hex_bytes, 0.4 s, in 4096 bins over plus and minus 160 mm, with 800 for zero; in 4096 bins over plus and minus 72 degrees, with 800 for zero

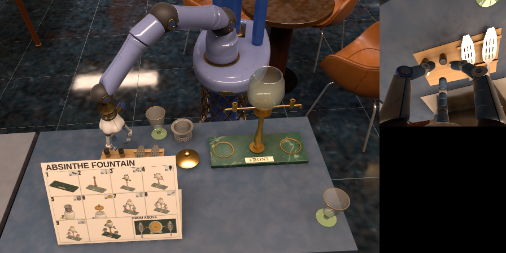R -334 970 820, 0 100 0, 67 0 -74, 37, tips 0 -26 147, 23 13 146, -23 13 146. Base. Camera 1065, -4 74 68, 100 5 0

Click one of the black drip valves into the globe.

7FC7F491D800800800CB180081980A7F27F781180D7F7812800800800
